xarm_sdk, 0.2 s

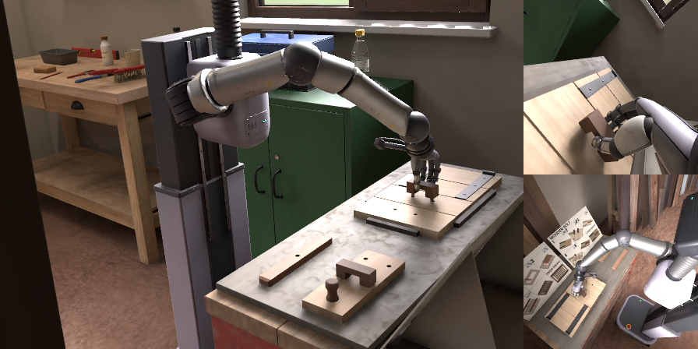R 470 208 78, -3 1 -100, -6 100 1, 23, tips 15 19 105, 19 56 106, 4 54 106, -10 51 102. Base. Camera 1074 -1046 648, -63 69 -36, 76 65 -7
arm.set_servo_cartesian([469.6, 208.1, 77.6, 179.1, -1.4, -176.4])
arm.set_gripper_position(244)
arm.move_thumb(15.3, 19.2, 104.7)
arm.move_index(18.8, 56.1, 106.0)
arm.move_middle(3.5, 53.7, 105.6)
arm.move_ring(-10.4, 51.4, 101.8)
base.move(0.0, 0.0, 0.0)

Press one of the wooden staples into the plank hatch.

arm.set_servo_cartesian([470.6, 207.9, 78.7, 179.1, -1.4, -177.9])
arm.set_gripper_position(250)
arm.move_thumb(15.0, 19.4, 104.6)
arm.move_index(19.2, 55.8, 105.8)
arm.move_middle(3.5, 55.2, 105.4)
arm.move_ring(-10.4, 53.2, 101.8)
